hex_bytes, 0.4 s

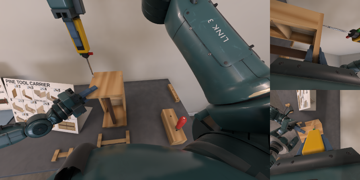R -205 119 385, 0 100 0, -10 0 100, 42. L -179 301 301, 64 0 77, 0 -100 0, 15. Base. Head -26 45. Camera 593, 0 70 71, 100 0 0

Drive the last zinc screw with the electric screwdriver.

8147FF8038037E4800B5E800800800800800800FFF800800800800800
